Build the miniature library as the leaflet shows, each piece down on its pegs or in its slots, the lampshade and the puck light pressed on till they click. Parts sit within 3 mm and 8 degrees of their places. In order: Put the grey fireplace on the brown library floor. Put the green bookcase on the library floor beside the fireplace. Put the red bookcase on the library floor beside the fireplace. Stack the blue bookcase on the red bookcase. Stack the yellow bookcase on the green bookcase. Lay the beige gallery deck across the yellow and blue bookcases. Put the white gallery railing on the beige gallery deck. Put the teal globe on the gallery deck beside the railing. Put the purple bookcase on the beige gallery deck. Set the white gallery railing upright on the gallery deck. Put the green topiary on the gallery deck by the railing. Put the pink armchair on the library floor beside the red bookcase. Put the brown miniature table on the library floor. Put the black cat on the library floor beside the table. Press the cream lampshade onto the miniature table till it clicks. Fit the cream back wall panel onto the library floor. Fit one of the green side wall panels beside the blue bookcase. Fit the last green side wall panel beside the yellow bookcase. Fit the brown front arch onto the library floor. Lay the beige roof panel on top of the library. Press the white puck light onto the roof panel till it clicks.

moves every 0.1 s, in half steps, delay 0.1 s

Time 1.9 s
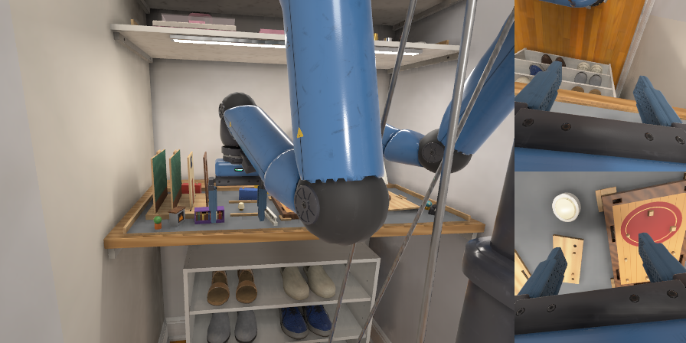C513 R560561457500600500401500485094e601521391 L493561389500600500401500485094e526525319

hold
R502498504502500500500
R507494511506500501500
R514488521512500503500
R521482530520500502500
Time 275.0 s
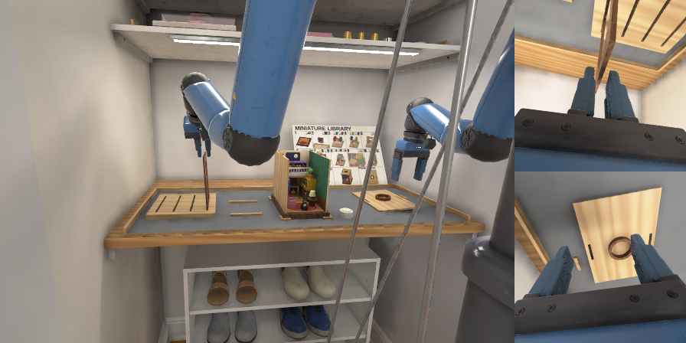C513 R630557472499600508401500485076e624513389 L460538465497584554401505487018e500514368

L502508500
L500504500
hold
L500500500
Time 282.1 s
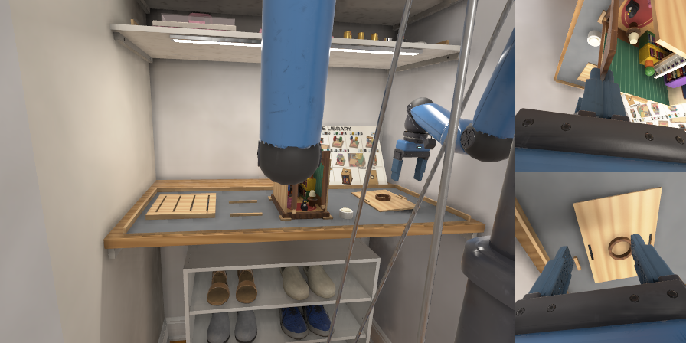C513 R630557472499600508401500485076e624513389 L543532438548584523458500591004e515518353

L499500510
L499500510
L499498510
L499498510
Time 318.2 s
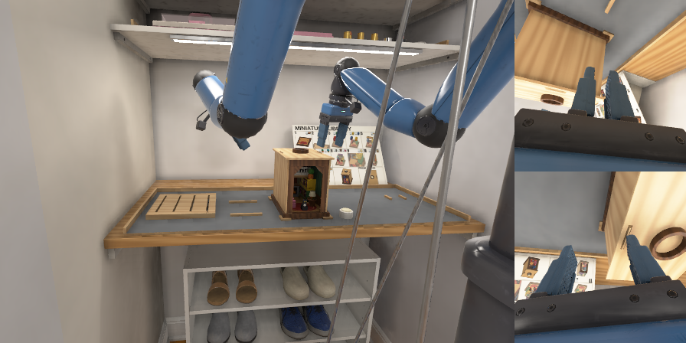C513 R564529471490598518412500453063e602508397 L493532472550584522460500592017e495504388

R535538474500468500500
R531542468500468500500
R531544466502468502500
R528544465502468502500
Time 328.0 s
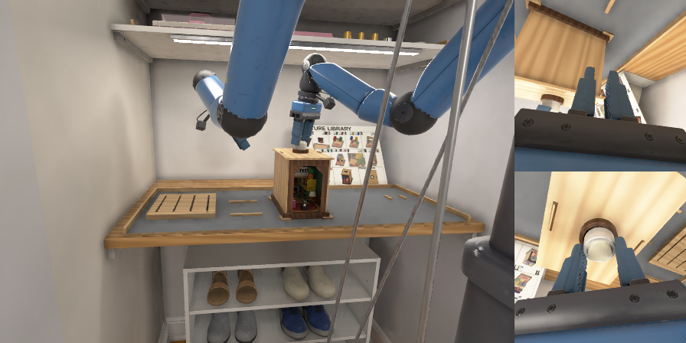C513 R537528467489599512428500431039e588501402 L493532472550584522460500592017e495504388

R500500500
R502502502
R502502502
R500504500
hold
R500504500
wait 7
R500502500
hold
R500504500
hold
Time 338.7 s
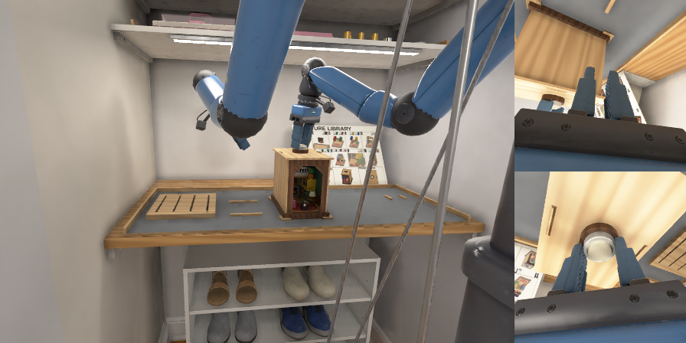C513 R537530467489599512428500431039e589501401 L493532471550584522460500592017e495504388

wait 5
R500504500500500500500
hold
hold
R500502500500500500518
R500500500
hold
hold
hold
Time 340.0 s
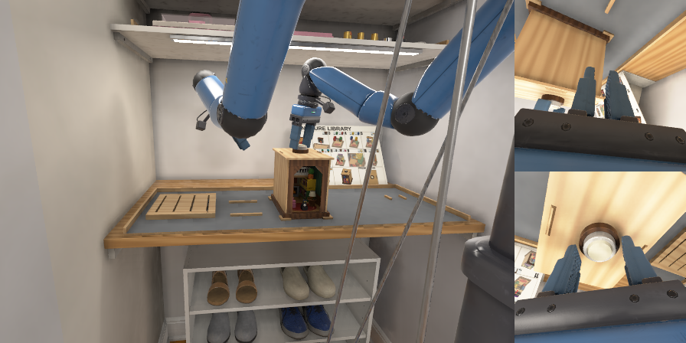C513 R537531467489599512428500431057e589502401 L493532472550584522460500592017e495504388

hold
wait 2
R500494500 L500500498500498500505
R500488498 L499500494500498500508
R500486498 L497500488500496500500
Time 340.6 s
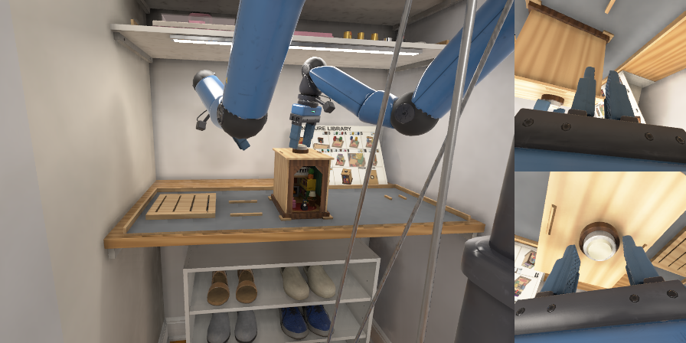C513 R537530467489599512428500431057e589501401 L493532471550584522460500591017e495504388

R500486498500500500505 L494500485500496500515
R506490495502502502500 L492502481500496500500
R509494489505502506517 L492502479500494500507
R514496482509502509500 L491502477500494500500
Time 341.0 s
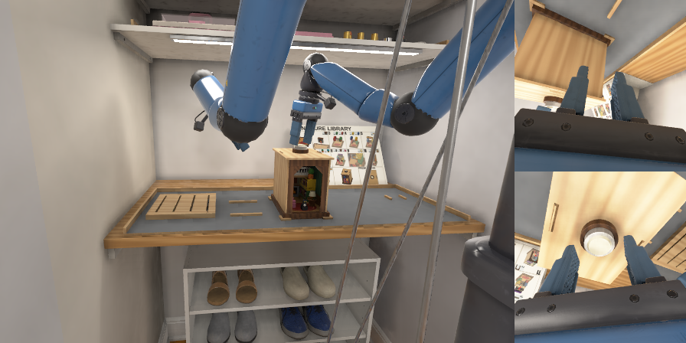C513 R538527466488598513427500431067e589501401 L491533468549584524456500590038e495506385

R521494476513504513511 L491500477500494500507
R526494465518506514500 L491500477500494500500
R527496455518506516509 L491500477500494500507
R525498451520506516500 L491502477500494500500
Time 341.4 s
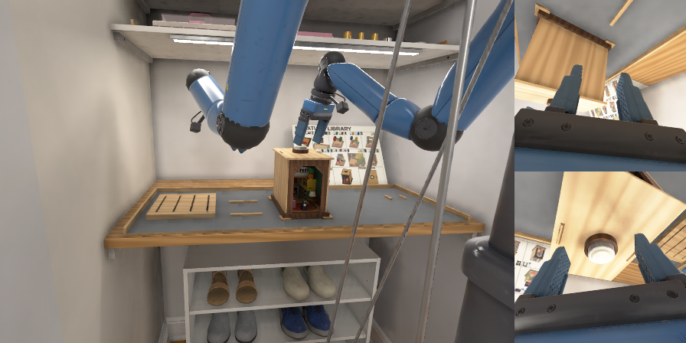C513 R542526460479595525425500434091e596509392 L489533463548584526452500588052e496508380

R525500449520506516500 L492500479500494500507
R522502447518506516500 L492502479500494500500
R518504446518506514500 L490502479500494500507
R516506442518506514500 L490502479500494500500
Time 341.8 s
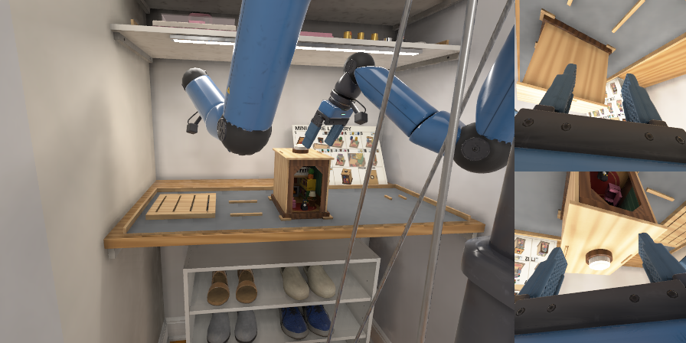C513 R548526448469587539422500438093e608516375 L487533458547584529448500585066e496510376

R516508442518506514500 L490502479500494500507
R516510444518506514500 L490502479500494500500
R512514446517506512500 L491502477500494500507
R511528453515506510500 L491502477500494500500
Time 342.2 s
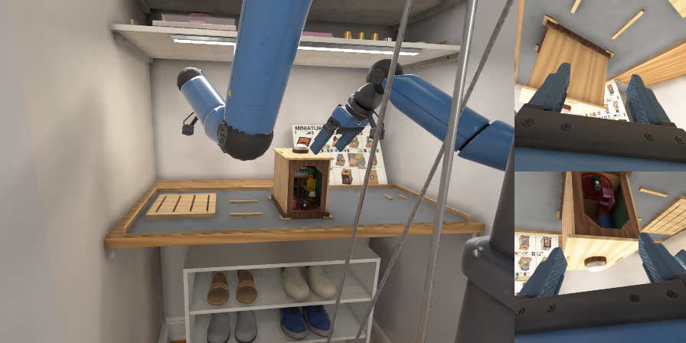C513 R551528436462577552419500441093e623519357 L485534453545584531444500583080e497512371

R508540459513506509500 L490500479500494500507
R506546461511506509500 L492502481498494500500
R506548461511506509500 L492502483498494500504
R504542467511504507500 L492502483500496500500
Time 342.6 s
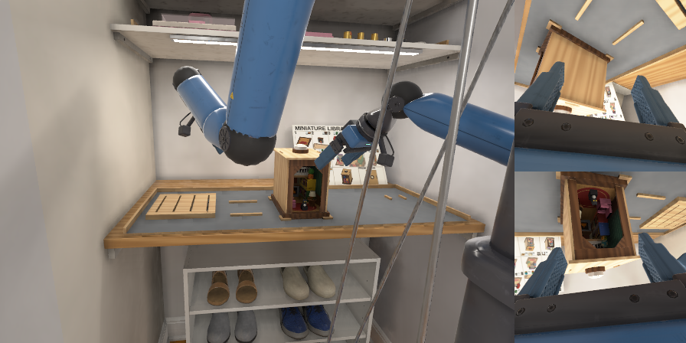C513 R553537426460568562416500446093e638516347 L483534449543584533440500580092e498514367

R503534474509504505500 L494502485500496500500
R502522482 L497500490
R501514490502502502500 L495500494500498500500
hold
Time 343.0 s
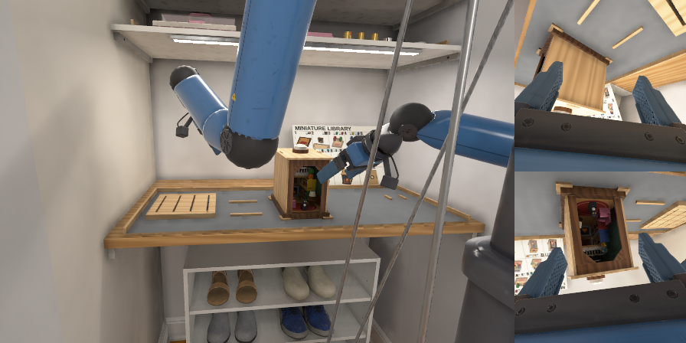C513 R554543421460563566415500448093e647514345 L482534446543584534438500578092e499514365

R500502498
hold
hold
hold
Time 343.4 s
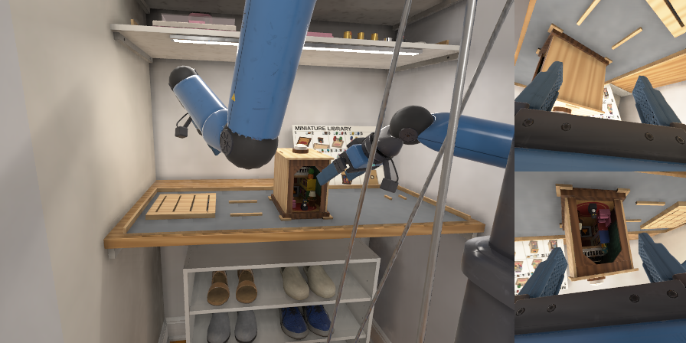C513 R554544421460563567414500448093e648513345 L481535446543584534438500578092e499515365

hold
hold
hold
hold
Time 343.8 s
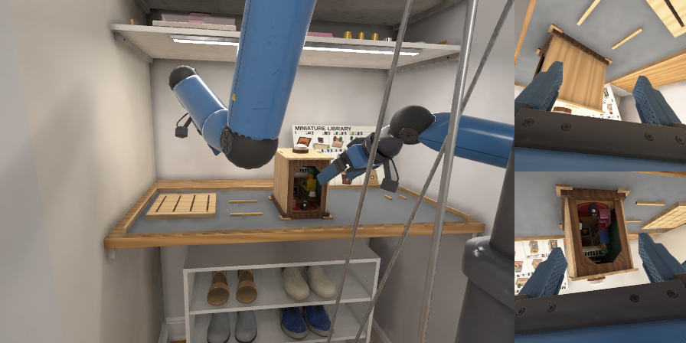C513 R554544421460563567414500448093e648513345 L481535446543584534438500578092e499515365

hold
hold
hold
hold
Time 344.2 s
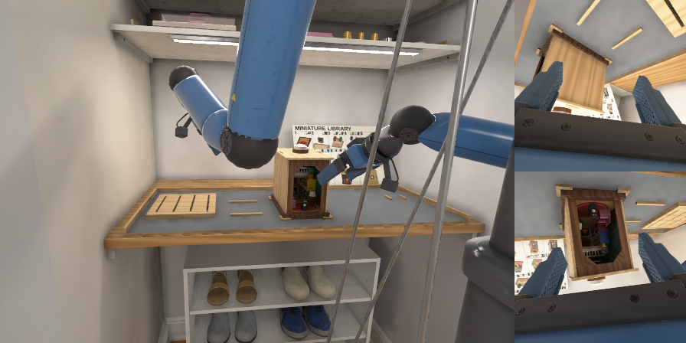C513 R554544421460563567414500448093e648513345 L481535446543584534438500578092e499515365

done
